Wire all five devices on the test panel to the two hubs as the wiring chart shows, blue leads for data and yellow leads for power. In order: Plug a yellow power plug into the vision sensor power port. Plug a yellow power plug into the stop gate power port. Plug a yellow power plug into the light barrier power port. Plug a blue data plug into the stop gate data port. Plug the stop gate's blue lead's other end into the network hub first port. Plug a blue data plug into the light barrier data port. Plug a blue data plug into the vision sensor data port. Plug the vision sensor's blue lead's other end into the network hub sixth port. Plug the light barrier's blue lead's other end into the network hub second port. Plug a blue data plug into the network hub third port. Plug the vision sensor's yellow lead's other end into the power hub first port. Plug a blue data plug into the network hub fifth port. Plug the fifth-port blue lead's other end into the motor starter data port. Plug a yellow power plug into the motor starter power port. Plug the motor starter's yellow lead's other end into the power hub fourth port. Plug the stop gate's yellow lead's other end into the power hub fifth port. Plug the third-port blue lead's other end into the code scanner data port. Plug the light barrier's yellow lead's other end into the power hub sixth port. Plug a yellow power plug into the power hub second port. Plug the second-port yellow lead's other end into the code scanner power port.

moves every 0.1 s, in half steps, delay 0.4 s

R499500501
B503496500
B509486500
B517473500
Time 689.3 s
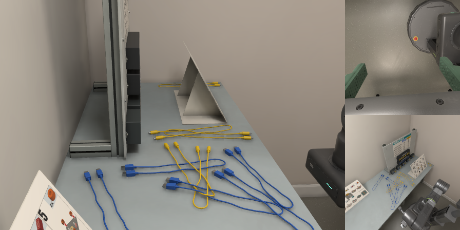C523 R647554424500600500491500600110e655501516

B524462499
B529455499
B530453499
B528457500
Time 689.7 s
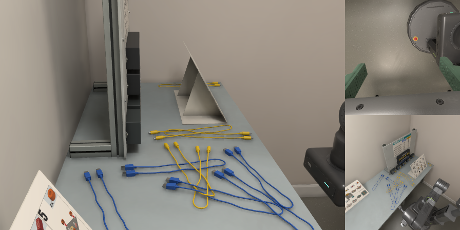C523 R645554426500600500491500600110e653501518

B522465500
B514477500
B506490499
hold
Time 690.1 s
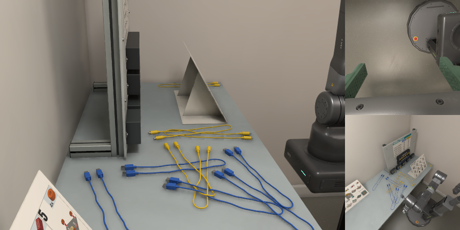C523 R628554448500600500491500600110e637501539

hold
hold
hold
R475510518499500501460
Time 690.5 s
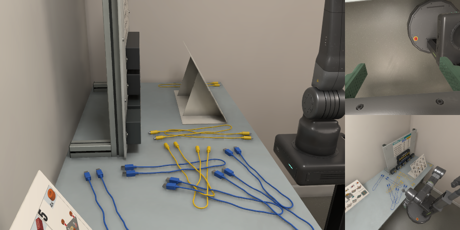C523 R624554453500600500491500600110e633501545

R452524534500498503460
R428536551500496506460
R409546561498496507460
R399550567498496507460
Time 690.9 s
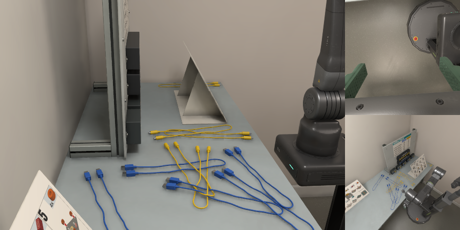C523 R623555454500600500491500600110e633501546

R399552570500496508460
R399552570500496508473
R397552572500496508500
R396552570501496510500
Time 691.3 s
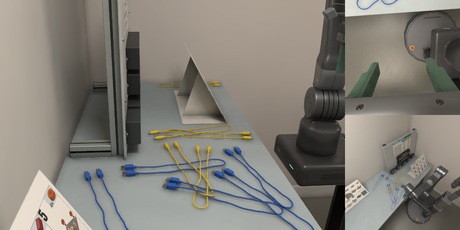C523 R604565466496600499488501599053e637502554

R396552570500496511500
R397550572500496511500
R397550572500496511500
R399552570500496511500
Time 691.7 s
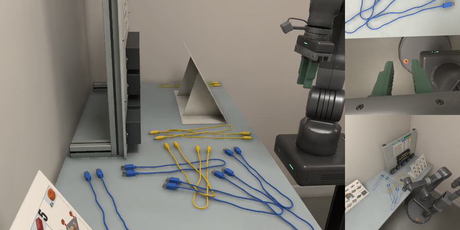C523 R583576481491600498485500599026e644502554

R399552573500496511500
R399550573498496513500
R399550573498496513500
R399550573500496511500
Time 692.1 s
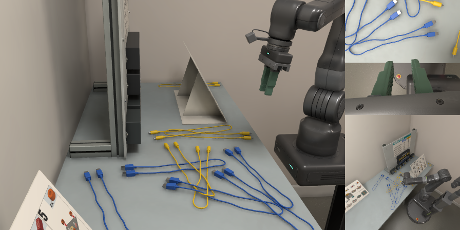C523 R561587496484599496482501598026e645501545

R399550573500496511500
R399552573500496514500
R399550573500496514500
R399550573498496513500
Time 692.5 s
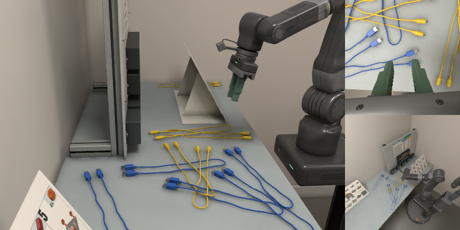C523 R540598512477597494479501598026e633500534

R399552573497496511500
R400552572498496513500
R400552572500496511500
R403554572498496510500
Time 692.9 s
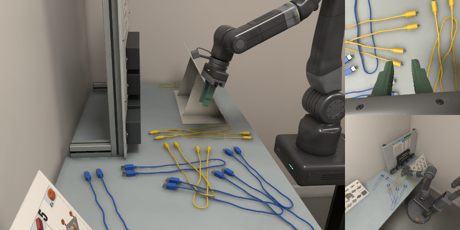C523 R518609527469595492476501597026e613502531

R404558568497496511500
R418562555498496510500
R435566542500498508500
R458564520
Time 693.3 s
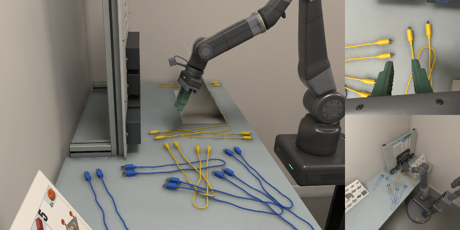C523 R497621543463592489472501596026e590509534

R479556506
R493532498
R499510499
hold
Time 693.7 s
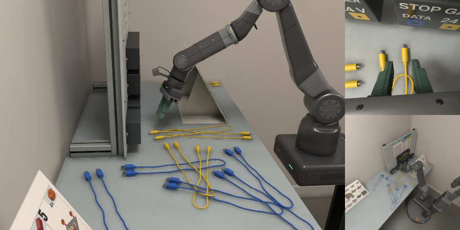C523 R482635552459590487471500596026e573519539

hold
hold
hold
R503498497
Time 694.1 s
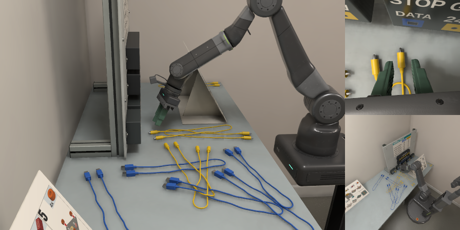C523 R481639552458590487471500596026e570521539

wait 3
R496512498
R490526495500502500500
R489534494
R490530495500502500500
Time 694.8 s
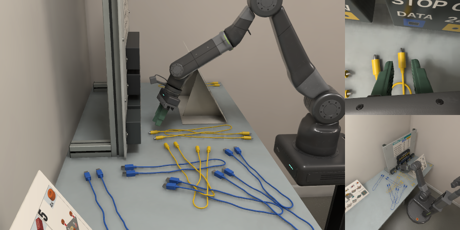C523 R481639552458590487471500596026e570521539

R494524497
R499520499
R500512500500500500500
hold
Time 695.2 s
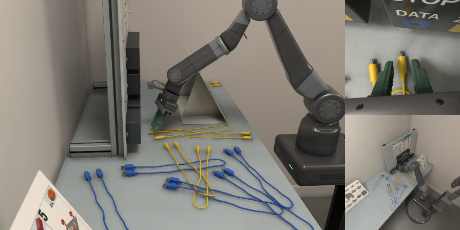C523 R479646551458590488472500596026e565525539

hold
R503498500500500500474
hold
hold
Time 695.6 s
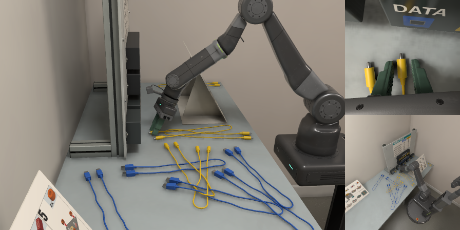C523 R478649551459590488472500596026e563527539

R501498499
hold
hold
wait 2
R500474503
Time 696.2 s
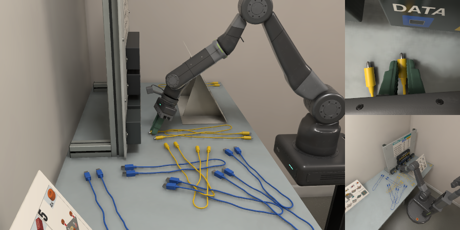C523 R478649551459590488472500596012e563527539

R500446506
R502420514500504500500
R504412521500506497500
R506428533500508494500
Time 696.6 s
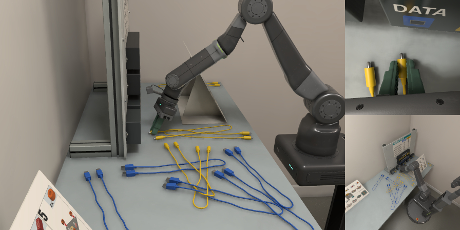C523 R478649551459590488472500596012e564526539

R510454543503510492500
R505486561503512489500
R495504579503514489500
R488514599500512492500
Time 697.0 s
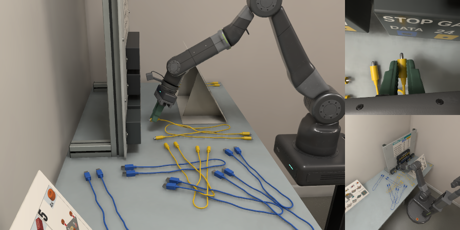C523 R478632555459591489475501597012e572520540

R489508611502510496500
R488502616501508501500
R485498610500506506500
R484500597500506511500
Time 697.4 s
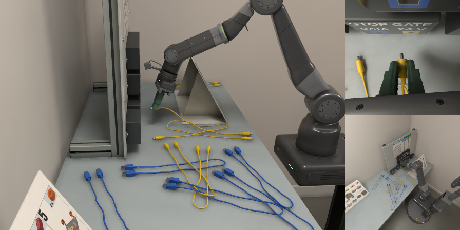C523 R478630569466594494484501599012e569523546

R483504579501504516500
R477510549500502514500
R475516523500502508500
R484512507501502504500
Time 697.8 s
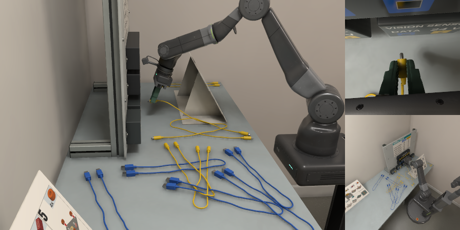C523 R475631594464593495489501599012e565528558

R497502500
hold
hold
hold
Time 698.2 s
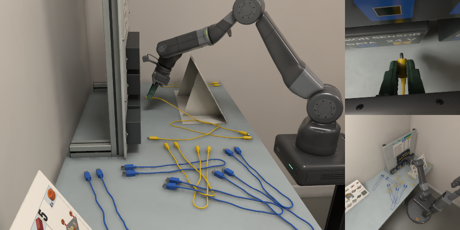C523 R470634603457590496491500600012e562532562

hold
hold
hold
hold
hold
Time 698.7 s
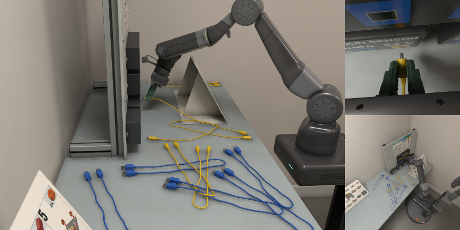C523 R470634603456590496491500600012e562532562

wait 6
R496498498
R489498497500500503500
R487498495
R489496497
R489498497
R487498498
R479498498501500504500
R472498496500500508500
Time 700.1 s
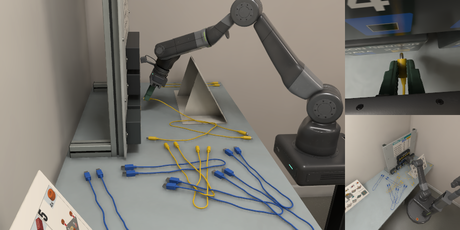C523 R468634603456590496491500600012e561533562

R473498498
R484498498
R492496500503500503500
R500496500503500500500
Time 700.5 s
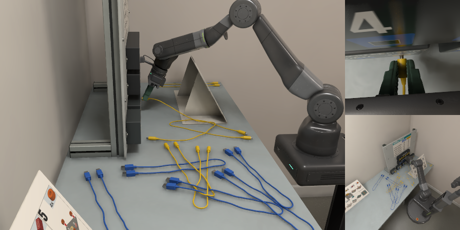C523 R466634603456590496491501600012e559535563

R501496499
hold
hold
R500496500500500500500
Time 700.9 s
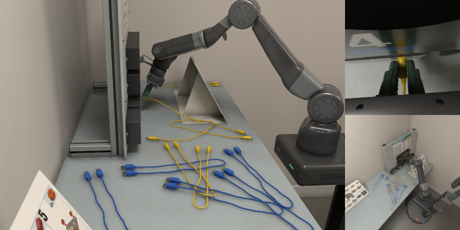C523 R465634603456590496491500600012e559535562

R500498500500500500515
hold
hold
hold
hold
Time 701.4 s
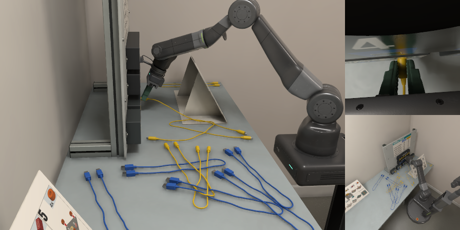C523 R465634603456590496491500600012e559535562

hold
R506492497
R511474498
R520454495500502500500
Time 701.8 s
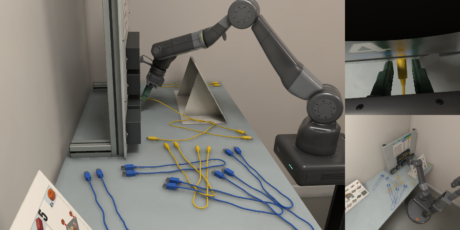C523 R465634603456590496491500600027e559535563

R526452484500508500500
R529464467500516500500
R533480439500530500500
R535490418500540500500
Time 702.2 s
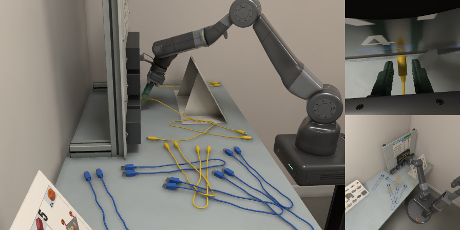C523 R466631603456590496491500600027e561533562

R537498402500546500500
R539502401500548500500
R540502399500548500500
R542500401500548500500
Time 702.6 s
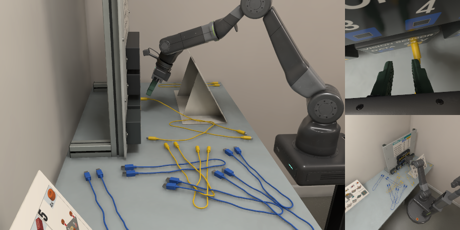C523 R473624591456590505512500599027e570523552

R543500400500548500500
R543502400500550500500
R543502400500550500500
R544502398499548501500
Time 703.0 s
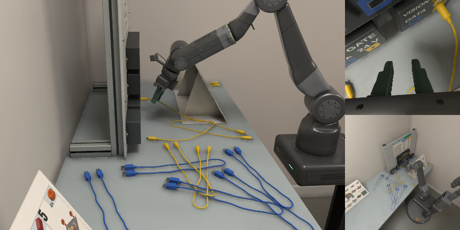C523 R482625570461590520546500589027e576517538

R546502400499548501500
R547506401499546499500
R544512407499544499500
R538520418499540499500
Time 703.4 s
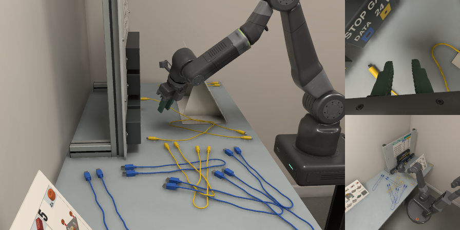C523 R491625547470589533574500567027e579515526

R527536444497530500500
R515550472497518500500
R507556493499508499500
R501554504
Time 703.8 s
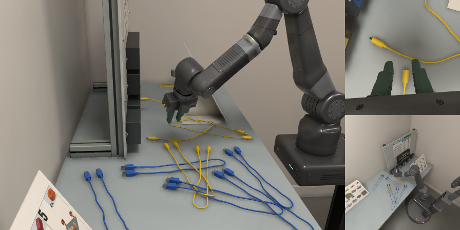C523 R500628527482589541592500540027e580517515

R500532506
hold
hold
R503500500
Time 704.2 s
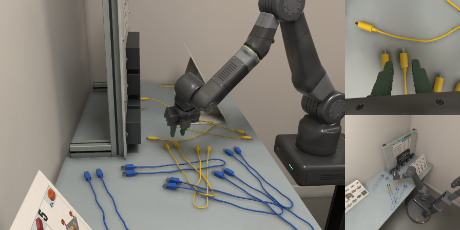C523 R501639524486590542595499532027e573522510

hold
R501510504
R501526510
R500536511
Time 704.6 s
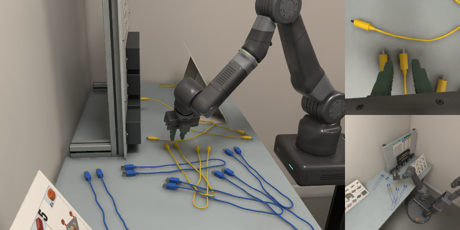C523 R501641524486590542595500532027e572522510

R500534508
R500524506
hold
R501500501
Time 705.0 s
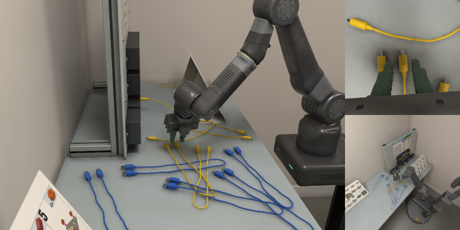C523 R501646526486590542595500532027e569525510

R503498500500500503473
hold
R501498501500500500500
hold
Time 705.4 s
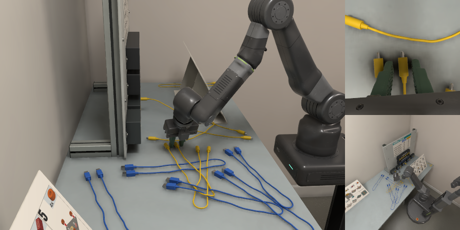C523 R501649526486590542595500532027e567526510

hold
R503500500
hold
hold
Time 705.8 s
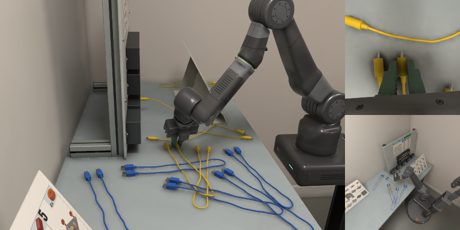C523 R501649526486590542595500532012e568526510

hold
hold
R500472503500498500500
R497442503500490500500
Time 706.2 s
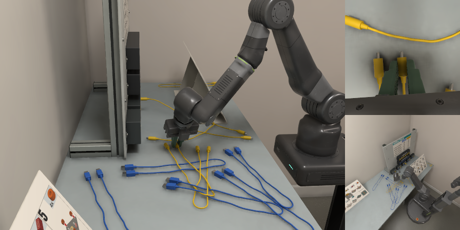C523 R501649526486590542595500532012e568526510

R493414510499478501500
R485402519500466500500
R478412532500456500500
R472434540500450500500
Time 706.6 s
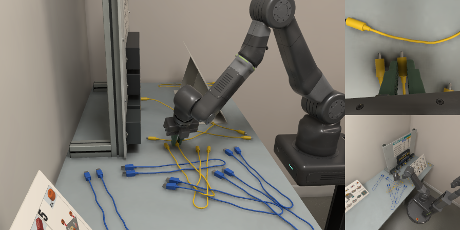C523 R500643526484590541594500535012e571523511

R463464554500442500500
R455486564500436500500
R452502572499434499500
R454510573499434499500
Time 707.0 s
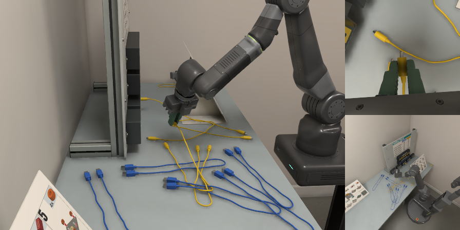C523 R496626532473590534579500562012e582515519

R457516574500436500500
R459518574501438501500
R465522574501444501500
R468524571501450501500
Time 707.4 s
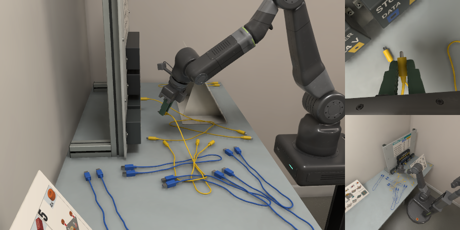C523 R486625547461591516541501591012e580515529

R469526551503464503500
R471526527501480501500
R481516509501492501500
hold
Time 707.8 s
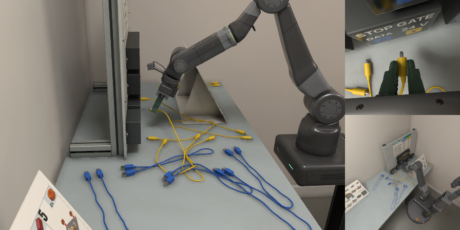C523 R478630561457590501505501600012e574518537

hold
hold
hold
hold
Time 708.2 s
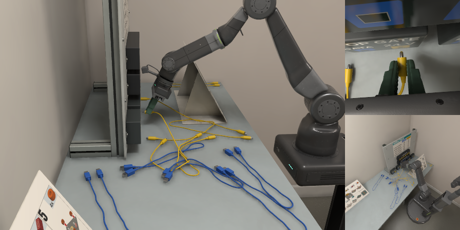C523 R472634567456590496491500600012e567524544

R497498500
R493498498499498501500
R490498498
R490498498
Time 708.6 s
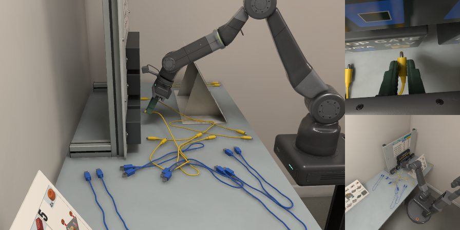C523 R473634567456590496491500600012e567524543

R489498497
R484500498
R479500498501500504500
R472500496500500508500
